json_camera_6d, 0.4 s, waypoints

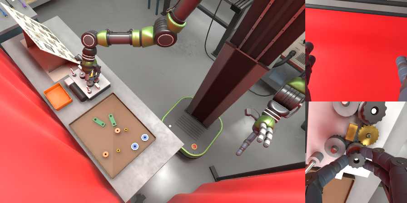R -324 -139 1059, -5 41 91, 41 -83 39, 16, tips 0 -19 145, 12 14 145, -12 16 145. L 340 159 662, -66 62 -43, -11 48 87, 126, tips 0 75 145, 12 -74 147, -12 -74 147. Base. Camera 1857, 7 -43 -90
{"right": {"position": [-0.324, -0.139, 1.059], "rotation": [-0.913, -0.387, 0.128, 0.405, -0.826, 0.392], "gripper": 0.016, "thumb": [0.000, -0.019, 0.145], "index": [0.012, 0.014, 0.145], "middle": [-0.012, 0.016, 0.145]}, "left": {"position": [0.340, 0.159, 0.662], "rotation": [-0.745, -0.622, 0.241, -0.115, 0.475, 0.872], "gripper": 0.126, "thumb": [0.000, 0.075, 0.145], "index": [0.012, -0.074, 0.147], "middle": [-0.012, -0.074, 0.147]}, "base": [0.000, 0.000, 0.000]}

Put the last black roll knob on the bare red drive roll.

{"right": {"position": [-0.322, -0.139, 1.058], "rotation": [-0.286, -0.874, 0.393, 0.957, -0.240, 0.163], "gripper": 0.002, "thumb": [0.000, -0.003, 0.139], "index": [0.012, 0.001, 0.140], "middle": [-0.012, 0.003, 0.140]}, "left": {"position": [0.340, 0.159, 0.662], "rotation": [-0.745, -0.623, 0.239, -0.117, 0.475, 0.872], "gripper": 0.126, "thumb": [0.000, 0.075, 0.145], "index": [0.012, -0.074, 0.147], "middle": [-0.012, -0.074, 0.147]}, "base": [0.000, 0.000, 0.000]}
